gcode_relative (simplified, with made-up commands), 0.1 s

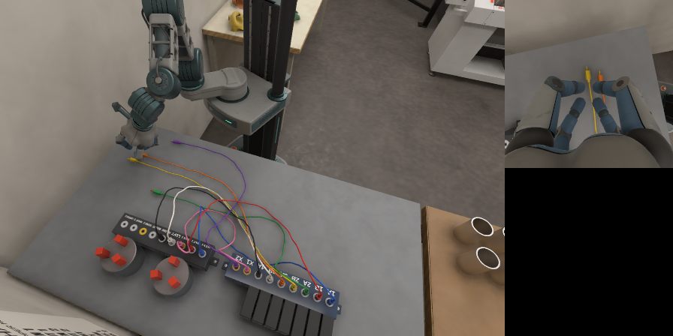R 528 -8 111, 20 -44 -88, -80 45 -41, 26, tips 0 -23 157, 22 0 158, 0 23 158, -22 0 157. Base. Camera 672 662 806, -42 -36 -83, -67 74 2

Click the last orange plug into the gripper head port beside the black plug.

G91 G1 X-4.2 Y-11.8 Z-9.4 A-4.3 B0.5 C2.8 S26.0
